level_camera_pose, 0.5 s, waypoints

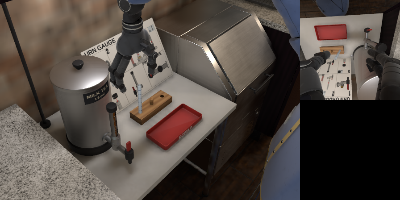R -53 585 778, 0 100 1, -76 1 -65, 109, tips 0 -70 177, 15 61 178, -15 61 178. Camera 891, 0 66 75, 100 1 0
R487646444500600501424501435109t500500500i500500500m500500500

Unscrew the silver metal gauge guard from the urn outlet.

R474645423500600500407500463073t500516500i500478500m500478500
